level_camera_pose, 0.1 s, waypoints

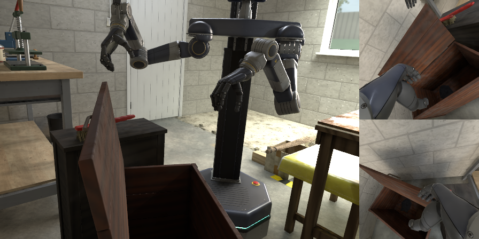R -207 67 980, 58 67 -46, -81 43 -39, 67, tips 15 6 124, 21 88 126, 4 88 125, -12 88 122, -27 90 109. L 169 199 871, -2 97 -22, 97 7 22, 57, tips 15 -11 124, 20 -82 126, 4 -83 125, -13 -83 122, -28 -85 109. Camera 505, 1 27 96, 100 -5 0
R448517495558567454419543461067t500500500i500500500m500500500r500500500l500500500 L542550468498597478597507522057t500500500i500500500m500500500r500500500l500500500

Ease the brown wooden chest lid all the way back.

done
